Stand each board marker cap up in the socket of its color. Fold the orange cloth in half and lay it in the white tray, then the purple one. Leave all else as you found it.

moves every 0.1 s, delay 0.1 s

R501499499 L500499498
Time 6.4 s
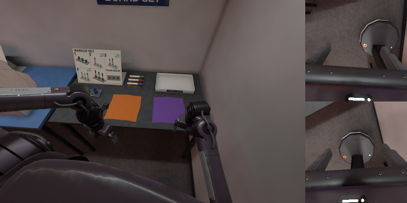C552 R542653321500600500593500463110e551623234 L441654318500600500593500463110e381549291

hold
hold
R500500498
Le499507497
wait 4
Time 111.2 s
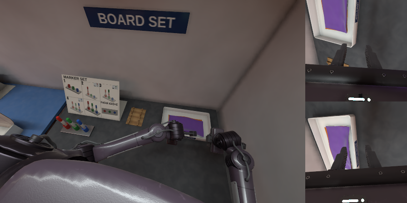C552 R577672320507593537483537409039e559625211 L526672330507593537483538409041e436620283

done
